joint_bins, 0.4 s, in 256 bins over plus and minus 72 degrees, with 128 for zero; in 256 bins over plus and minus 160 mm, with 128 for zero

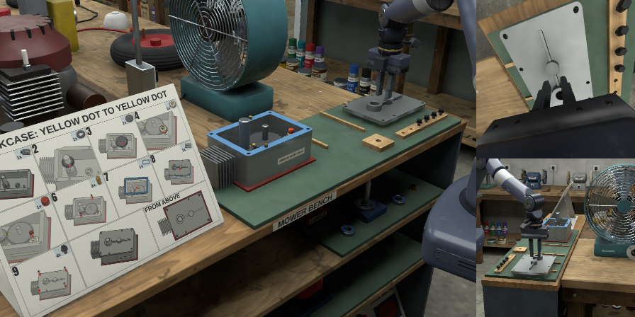R joints 43 54 61 0 65 60, 477 -390 71, 0 0 -100, -97 23 0, 22. Torso joints 528. Base. Camera -48 1046 653, 52 -71 -48, -81 -59 0

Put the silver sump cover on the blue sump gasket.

128 129 128 127 128 129 44 128 128 128 128
